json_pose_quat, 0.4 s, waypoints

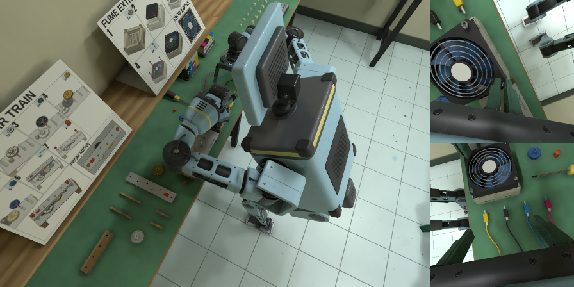R 451 -219 904, 1 50 -86, 100 0 1, 110. L 393 -10 877, 0 0 -100, -76 65 0, 8. Base. Camera 119 595 1892, 21 -43 -88, -90 -43 0
{"right": {"position": [0.451, -0.219, 0.904], "rotation": [0.181, -0.682, -0.683, -0.187], "gripper": 0.110}, "left": {"position": [0.393, -0.010, 0.877], "rotation": [0.001, -0.416, 0.910, -0.001], "gripper": 0.008}, "base": [0.000, 0.000, 0.000]}

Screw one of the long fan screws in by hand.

{"left": {"rotation": [0.001, -0.383, 0.924, -0.001], "gripper": 0.006}}
